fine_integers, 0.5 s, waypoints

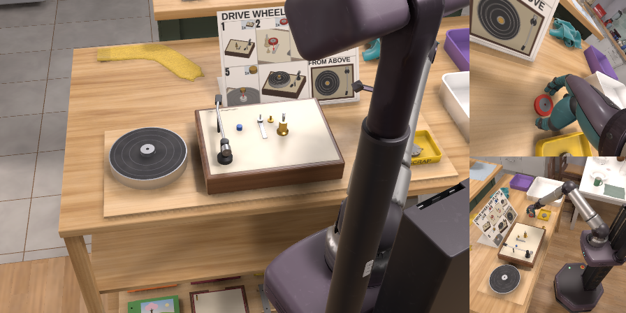R 510 -478 25, 0 0 -100, 68 -73 0, 62, tips 15 8 125, 24 85 126, 6 86 126, -10 40 66, -21 39 60. Base. Camera -392 533 1112, 63 -36 -69, -50 -87 0
51018,-47772,2542,-29204,-11509,-40,6222,1506,813,12466,2395,8514,12573,645,8556,12571,-986,4004,6606,-2141,3923,5967,0,0,0

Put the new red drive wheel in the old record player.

51020,-47750,2206,-29211,-11512,-45,4552,1506,1813,12366,2295,8114,12473,639,8028,12436,-986,4004,6506,-2095,3908,5926,6,-10,0
